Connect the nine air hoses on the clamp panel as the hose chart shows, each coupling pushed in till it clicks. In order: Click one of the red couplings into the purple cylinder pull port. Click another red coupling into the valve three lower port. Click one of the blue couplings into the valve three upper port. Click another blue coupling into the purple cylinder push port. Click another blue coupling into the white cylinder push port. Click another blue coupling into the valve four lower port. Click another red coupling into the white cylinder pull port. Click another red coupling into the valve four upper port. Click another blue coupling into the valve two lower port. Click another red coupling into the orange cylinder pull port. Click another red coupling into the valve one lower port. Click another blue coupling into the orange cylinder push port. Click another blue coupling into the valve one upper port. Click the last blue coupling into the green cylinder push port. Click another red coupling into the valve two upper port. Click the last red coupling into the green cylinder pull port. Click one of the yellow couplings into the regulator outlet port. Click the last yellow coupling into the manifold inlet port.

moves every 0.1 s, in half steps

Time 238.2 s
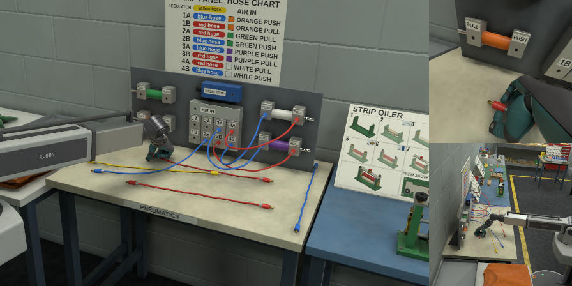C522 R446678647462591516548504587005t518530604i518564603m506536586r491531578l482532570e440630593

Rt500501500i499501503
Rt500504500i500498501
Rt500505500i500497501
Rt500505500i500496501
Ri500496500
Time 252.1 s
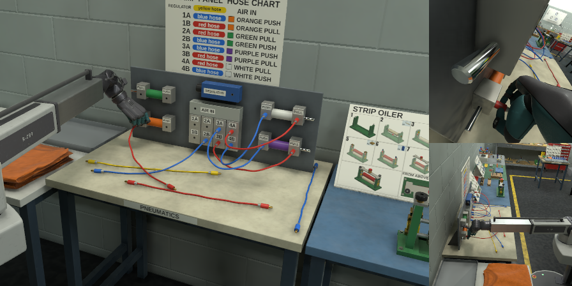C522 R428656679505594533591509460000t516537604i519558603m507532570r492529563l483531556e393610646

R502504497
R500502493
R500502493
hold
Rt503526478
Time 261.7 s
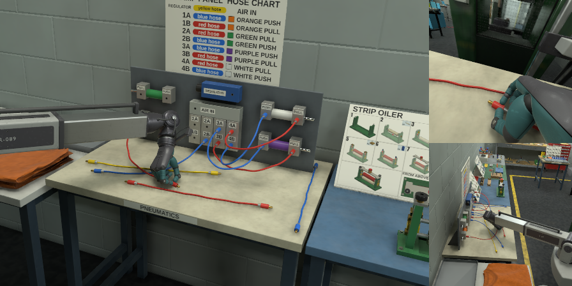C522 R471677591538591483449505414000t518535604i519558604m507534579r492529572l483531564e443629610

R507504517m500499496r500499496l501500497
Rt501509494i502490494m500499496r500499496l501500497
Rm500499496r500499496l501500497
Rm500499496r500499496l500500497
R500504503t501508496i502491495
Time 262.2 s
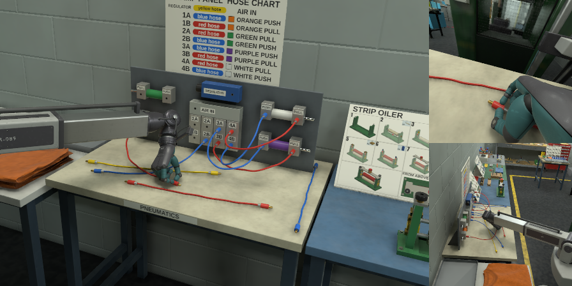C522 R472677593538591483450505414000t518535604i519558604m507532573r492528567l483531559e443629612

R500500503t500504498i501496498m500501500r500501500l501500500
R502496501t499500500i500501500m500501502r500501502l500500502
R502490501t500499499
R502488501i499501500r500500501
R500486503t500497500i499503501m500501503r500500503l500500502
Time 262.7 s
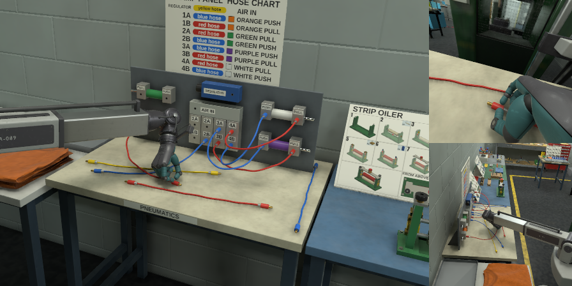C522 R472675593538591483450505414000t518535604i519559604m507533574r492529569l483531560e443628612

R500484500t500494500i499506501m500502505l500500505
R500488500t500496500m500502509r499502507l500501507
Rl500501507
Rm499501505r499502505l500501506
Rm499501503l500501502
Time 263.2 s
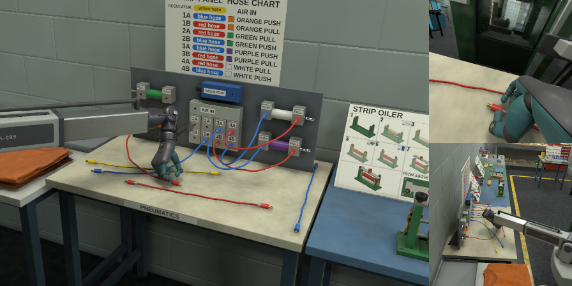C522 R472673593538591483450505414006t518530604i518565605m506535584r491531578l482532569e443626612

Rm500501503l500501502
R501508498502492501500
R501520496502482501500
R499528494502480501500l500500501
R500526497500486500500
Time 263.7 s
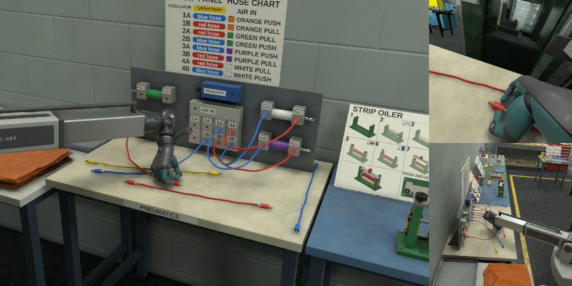C522 R472677592539591488459506409006t518530604i518565605m507536586r491531578l482532570e441629610

R500520500500492500500
R499512502
hold
R500508503i499502502
hold
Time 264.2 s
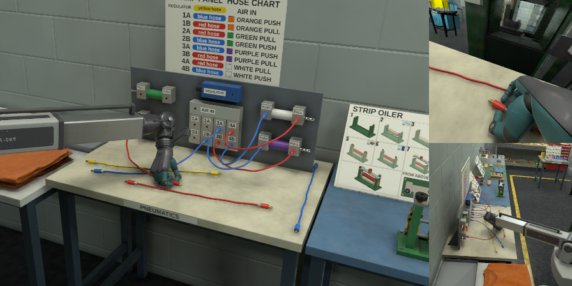C522 R472678592539591489461506408005t518530604i519564603m507536586r491531578l482532570e439631610

Ri499503503
Rt500501500i499502503
Rt500504500i500498502
Rt500505500i500497501
Ri500497501
Rt500502500i500500501
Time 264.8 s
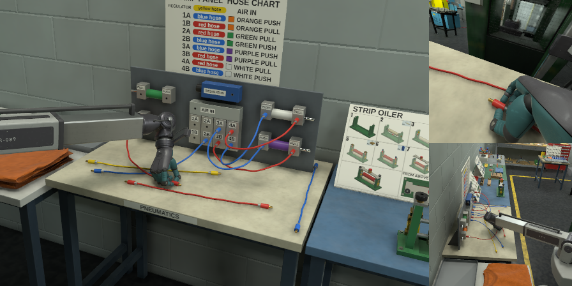C522 R472678592539591489461506408000t518533604i519561603m507536586r491531578l482532570e439631610

Rt501511494i502490495m500499498r500499497l501500499
Rt502521486i504481486m500498496r500499496l501499496
Rt503527480i505476480m500498496r500499496
Rm500498496r500499496l502499496
Rt503526482m500498496r500499496l502500496
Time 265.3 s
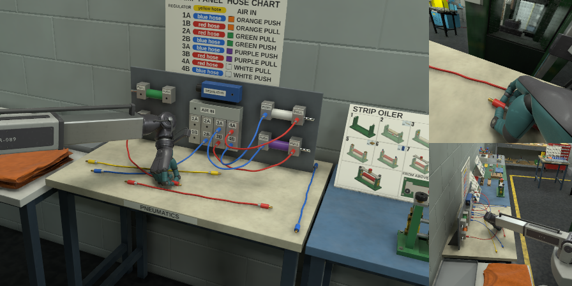C522 R472679592539591489461506408000t519536603i519559602m507534581r491530574l483531565e439631610

Rt503526481m500499496r500499496l501500496
Rm500499496r500499496l501499496
Rm500499496r500499496l500499496
Rm500499496r500499496l500500497
R502490504500498500500m500499496r500499496
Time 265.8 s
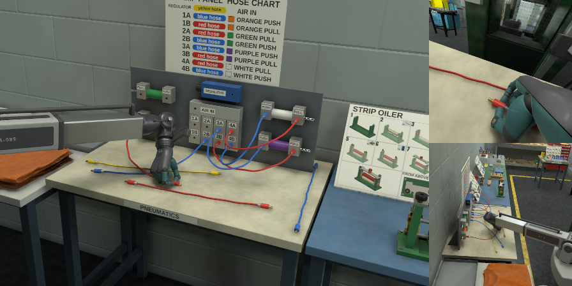C522 R472679592539591489461506408000t519537603i519559602m507532575r492528569l484530559e439631610

R503468507500492500500m500500496r500500496l500501499
R503450517500478500500t503523482i505478483m500500497r500500496l500501498
R502448528500464503500t502520486i504481487m500500496r500500496l500500498
R502454541500452503500t501515490i503485491m500500496r500500496l500500497
R502466551500446500500t501512492i502488493r500500496l500500499
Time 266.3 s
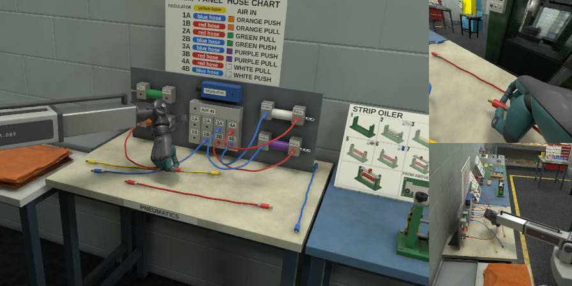C522 R472667599539592501489506401000t518537604i519560604m507532569r492528564l483531555e434621611

R505472558500444500500t501514491i503486491m500500499r500500498
R504478562500444500500t502516489i502483488m500500501l501500502
R504478572500442500500t503519486i501481485
R504478580500444500500t504522484i504478483r500501500
R505476585502446501500t504524481i505477480
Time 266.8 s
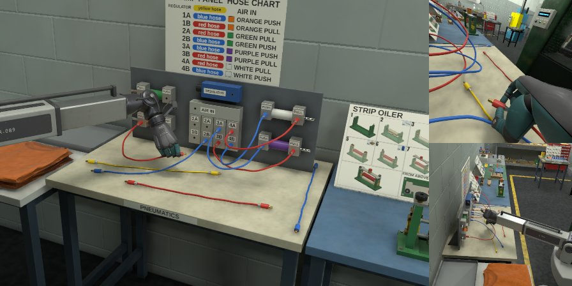C522 R473661618534592519538505408000t518537604i519559603m507532569r492528564l483531555e424616616

R507478586502446501500t504526480i506476479m500501500
R510486579502444501500
R513492571502444501500
R515498561500442503500
R520504551500442503500
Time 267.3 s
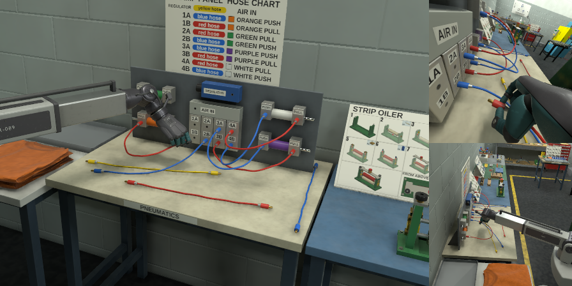C522 R475658636520593531574506433000t518537604i519559603m507533570r492529564l483531556e423612619

R524510549502446501500
R528516550502450501500
R529518553502460501500
R526516549502478501500
R517512535503490500500
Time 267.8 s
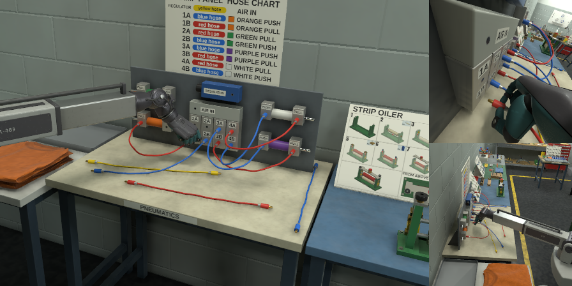C522 R481661649507593536594507466000t518537604i519559603m507533570r492529564l483531556e431615621

R507506515
Rt504523482i505479482r500500498
R500500500500500500500t503519486i504482486m500500499
Rt503515490i503485490m500499498r500500497l500500499
R502500501t502512493i502488493m500499499
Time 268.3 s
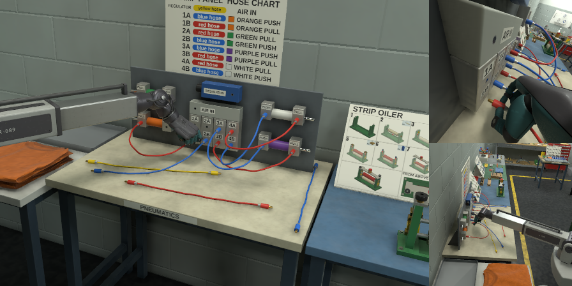C522 R482662651506593537594507467000t519536604i519559603m507532569r492529563l483531555e432615622

R502500504503502500500r500500499l500500501
R503500510504502498500i501487491m500501501
R502500511504502498500
hold
hold
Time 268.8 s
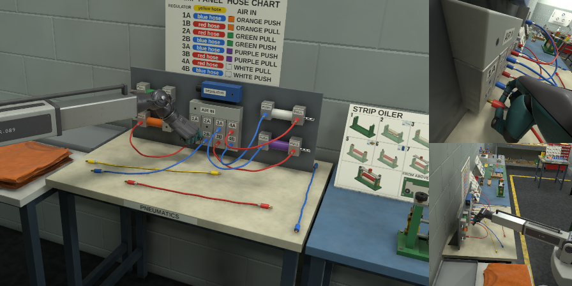C522 R482662652508592539594507466000t518536604i521559604m507533570r492529563l483531555e432616623

hold
R503502500
R506504499
R506502502
hold
R501500506
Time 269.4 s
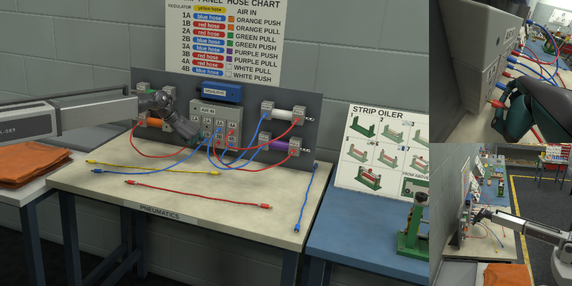C522 R483663653508592539594507466000t518536604i521559604m507533570r492529563l483531555e433616623

R501500506
R500498510
R499496512
R499496512t503514491i501486490l501500502
R501498513t504517489i502484488
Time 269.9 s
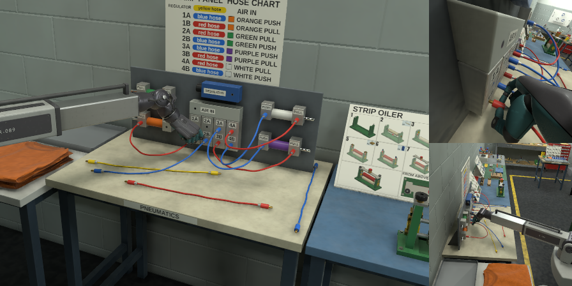C522 R483662654508592539594507466000t518536604i521559603m507533570r492529563l483531555e433616624

R501500516t504519487i503482486
R501500516t505522485i505480484
Rt505524483i506479482
Rt505526480i506477480
hold
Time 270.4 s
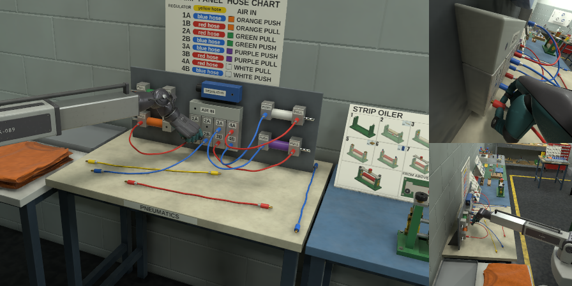C522 R483662655508592539594507466000t518536604i519558603m507533570r493529564l483531556e433616625

hold
R502504514
R504504518
R505504521
R504504522
R502504524t505526480
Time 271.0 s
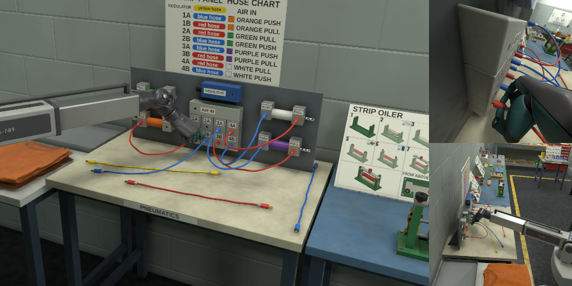C522 R483662656508592539594506466000t517537604i519558602m507533570r493529564l483531556e433616627

R501504523
R499502519
hold
R499502512
R499504504
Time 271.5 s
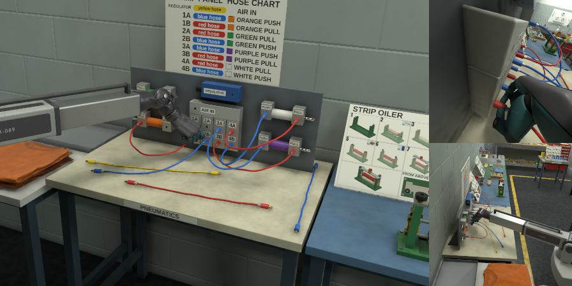C522 R484662657508592539594507465000t516537604i519559602m507533570r493529564l483531556e434616627

R498504499
R498504496
R497502498
hold
hold
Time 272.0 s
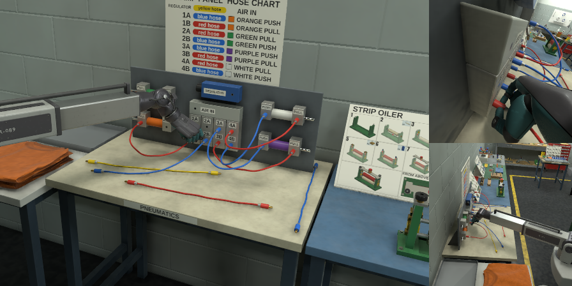C522 R483662656508592539594507466000t518537604i519558602m507533570r493529564l483531556e433616626

R499502502t502515491i503487492r500500499l500500501
Rt499500500i500501500r500499500l501500500
Rt500499500r499500500l501500500
Rr500500499l501500500
Rt500499499i500499499r500501500l499500500
R498498499t500499500i500500499l500500501
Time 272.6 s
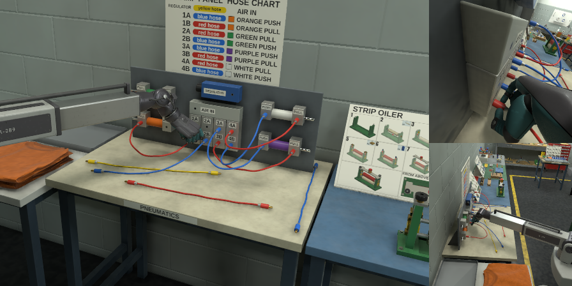C522 R483662656508592539594507466000t518535604i519561603m507533570r493529564l483531556e433616626

R490482493500494500500t500495501i499504501m500500501
R479460485500486500500t500494500i499505502m500500503r500500505l500500506
R459444478500474500500t500496500m500502511r499501510l500499507
R440436477499462502500t500499499i500501501m500501507r499501508l499501507
R426436479499454502500m499503510r499501506l500501504
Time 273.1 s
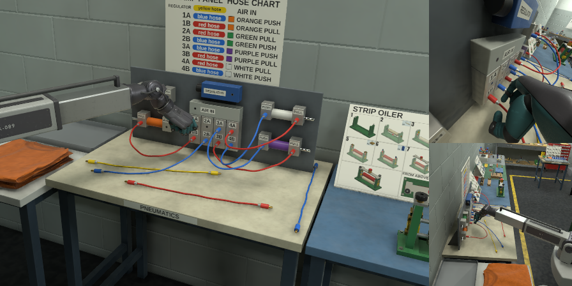C522 R473650652499592539599506487006t518529604i518566605m507534578r492530573l482531564e428607618

R416440483502450501500m499502507r499502505l500502507
R409448486502448501500m499502507l500501506
R405452488502446501500m500501503r500501502
R400458492500446503500m500501502
R399460493500446503500
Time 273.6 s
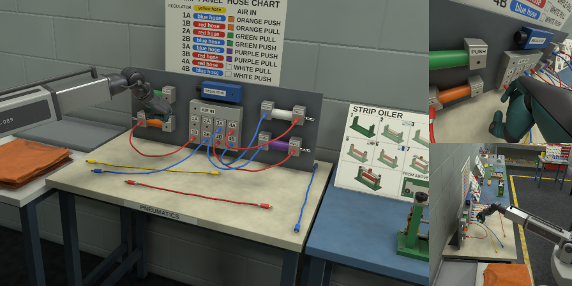C522 R451638648484592536596506528006t518530604i518566605m506536586r491531578l482532570e414596603

R395466495500446503500
R394468497500448503500
R388474501500448503500
R387476502500448503500
R386482501499448502500
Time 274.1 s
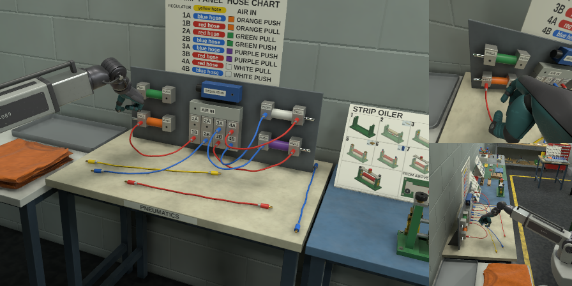C522 R419630647469592523571506570007t518530604i518566605m506536586r491531578l482532570e400590597

R384484503499448502500
R380488505499450504500
R381492508499452504500
R380496509500452503500
R377500510499452502500
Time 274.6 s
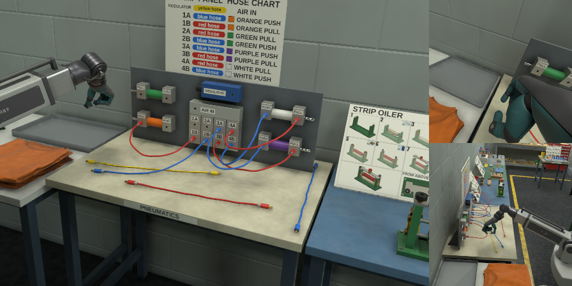C522 R387628647462592508534506594007t518530604i518566605m506536586r491531578l482532570e385588598

R377502510498454503500
R375506513499456504500
R375510513500458503500
R375512513499458502500
R376516514498460503500
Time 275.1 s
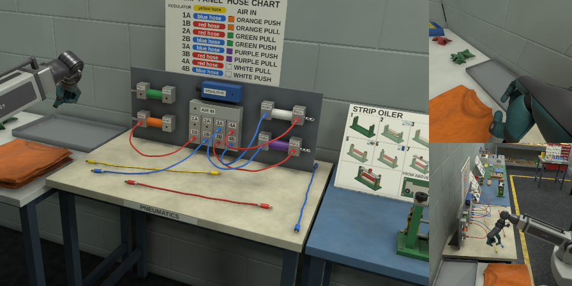C522 R358630649462592493500507600007t518530604i518566605m506536586r491531578l482532570e367589604

R381518515498464503500
R382520516500466503500
R389520516500468503500
R391524517499468502500
R394524517499470502500
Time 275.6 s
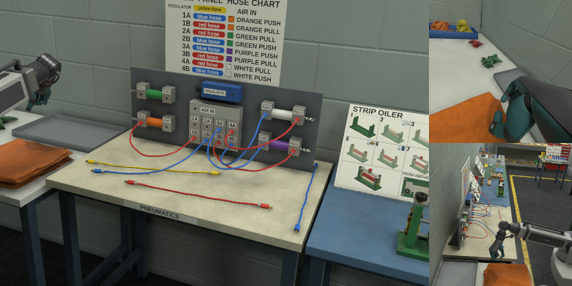C522 R325635653466592480467508594007t518530604i518566605m506536586r491531578l482532570e348593613

R402524516499474502500
R419520513500480503500
R453514508500488503500
R485504504
hold
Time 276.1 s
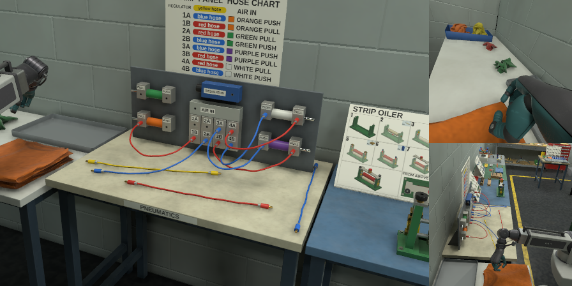C522 R311639654468592476456508589007t518530604i518566605m506536586r491531578l482532570e337597619

hold
hold
hold
R504502501
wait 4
B501497500
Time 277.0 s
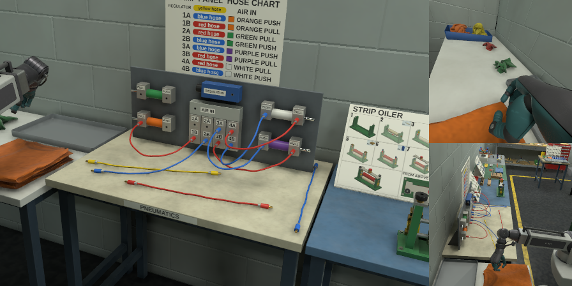C522 R311639654468592476456508590007t518530604i518566605m506536586r491531578l482532570e337597619

B501492500
B502488500
B502484500
B503479500
B504475500
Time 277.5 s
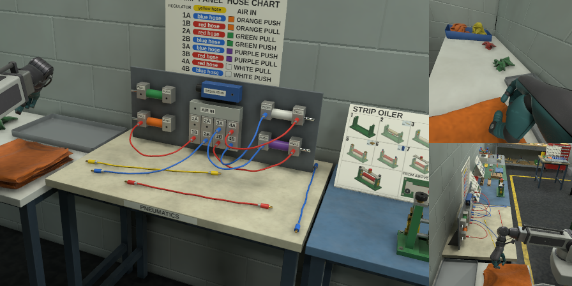C522 R317639652468592476456508590007t518530604i518566605m506536586r491531578l482532570e343597616

B504471500
B505467500
B505464500
B506460500
B507456500
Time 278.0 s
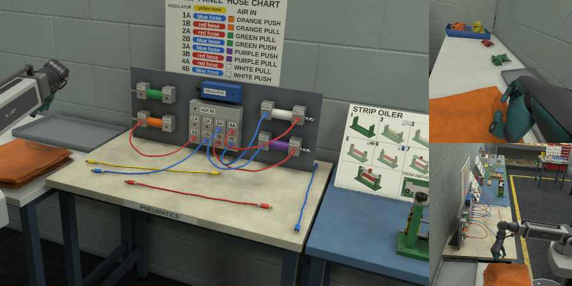C522 R334639645468592476456508590007t518530604i518566605m506536586r491531578l482532570e360597609

B507452500
B507449500
B508446500
B509444500
B509441501
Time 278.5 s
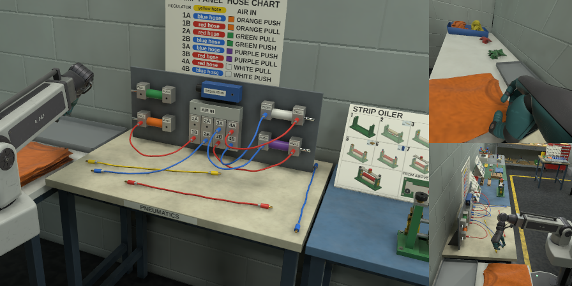C522 R359639635468592476456508590007t518530604i518566605m506536586r491531578l482532570e385597599

B509438501
B510434500
B510432500
B510430500
B511428500
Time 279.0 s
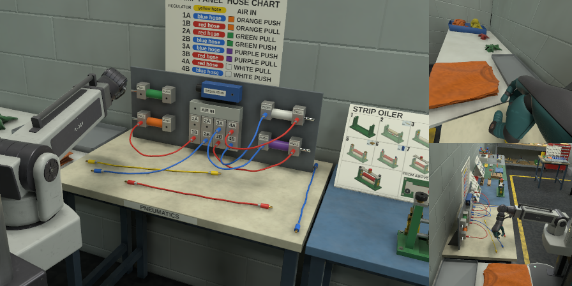C522 R391639622468592476456508589007t518530604i518566605m506536586r491531578l482532570e417597586

B511427500
B511425500
B511424500
B512423500
B512422501
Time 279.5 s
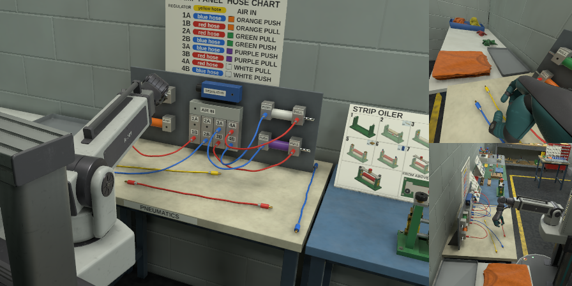C522 R427639607468592476456508589007t518530604i518566605m506536586r491531578l482532570e453597571

B511423501
B511421500
B512421500
B512421500
B512422500
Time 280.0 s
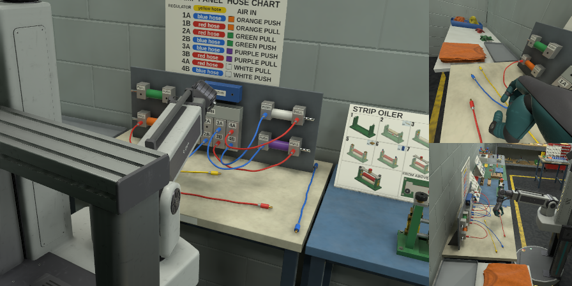C522 R466639591468592476456508589007t518530604i518566605m506536586r491531578l482532570e491597555

B511422500
B511423500
B511424500
B512426500
B511427501
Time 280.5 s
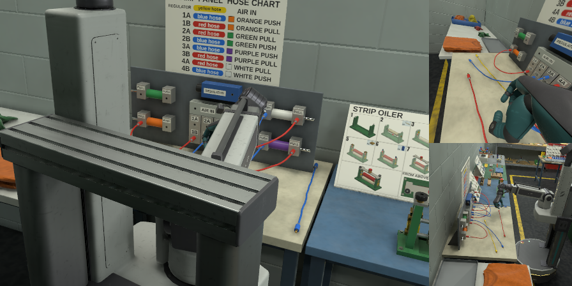C522 R502639576468592476456508589007t518530604i518566605m506536586r491531578l482532570e528597540

B511428501
B510432500
B510434500
B509435500
B509438500
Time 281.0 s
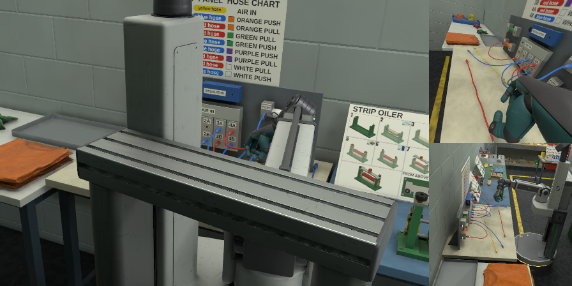C522 R536639562468592476456508589007t518530604i518566605m506536586r491531578l482532570e562597527

B509441500
B509443500
B508447500
B507451500
B507454500
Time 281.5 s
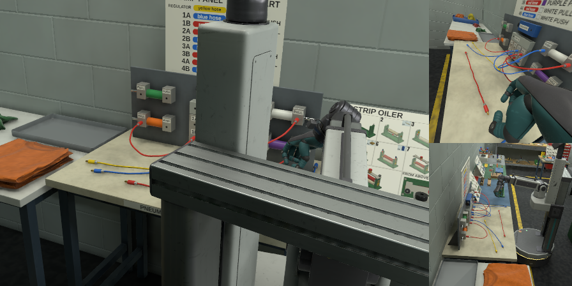C522 R563639551468592476456508589007t518530604i518566605m506536586r491531578l482532570e588597516

B506457500
B506461500
B505464500
B505469500
B504472500
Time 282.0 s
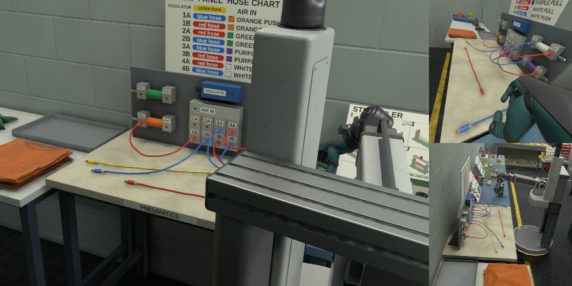C522 R580639544468592476456508589007t518530604i518566605m506536586r491531578l482532570e607597508

B504477500
B503481500
B502485500
B501489500
B501494500
